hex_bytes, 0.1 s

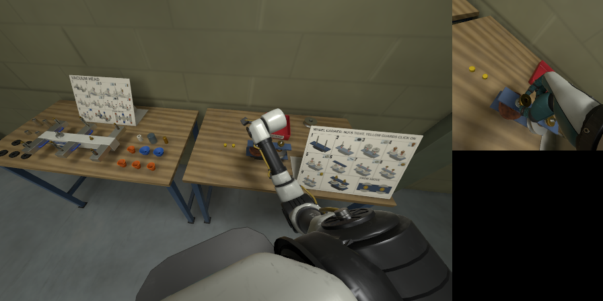R 164 548 536, 0 100 0, 11 0 99, 15, tips 15 26 124, 15 67 125, 7 45 63, -10 43 56, -22 41 51. Base. Head -22 50. Camera 692, 0 77 64, 100 0 0

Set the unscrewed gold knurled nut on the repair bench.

8018017F2800800800FFF800800800800800800800800800800800800800800800800800800800800
